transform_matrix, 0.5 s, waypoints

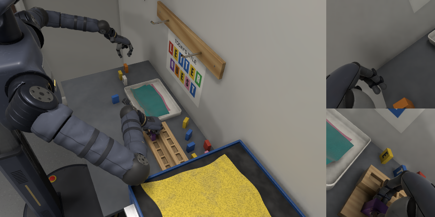R 472 -91 56, 3 -1 -100, 100 2 3, 13, tips 16 33 124, 24 62 125, 7 61 126, -10 43 56, -22 42 51. L 522 475 121, 0 0 -100, -100 -5 0, 32, tips 15 -23 124, 24 -71 125, 6 -71 126, -10 -40 66, -21 -39 59. Base. Camera 179 -794 1011, 30 63 -72, 92 -40 4
right matrix: -0.020 0.999 0.030 0.472 1.000 0.020 -0.010 -0.091 -0.011 0.030 -1.000 0.056; gripper: 0.013; thumb: 0.016 0.033 0.124; index: 0.024 0.062 0.125; middle: 0.007 0.061 0.126; ring: -0.010 0.043 0.056; little: -0.022 0.042 0.051
left matrix: 0.054 -0.999 0.002 0.522 -0.999 -0.054 -0.002 0.475 0.002 -0.002 -1.000 0.121; gripper: 0.032; thumb: 0.015 -0.023 0.124; index: 0.024 -0.071 0.125; middle: 0.006 -0.071 0.126; ring: -0.010 -0.040 0.066; little: -0.021 -0.039 0.059
base: 0.000 0.000 0.000

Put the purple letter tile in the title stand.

right matrix: -0.019 0.999 0.030 0.472 1.000 0.019 -0.011 -0.092 -0.012 0.030 -0.999 0.056; gripper: 0.020; thumb: 0.016 0.029 0.124; index: 0.024 0.066 0.125; middle: 0.006 0.065 0.126
left ring: -0.010 -0.040 0.065
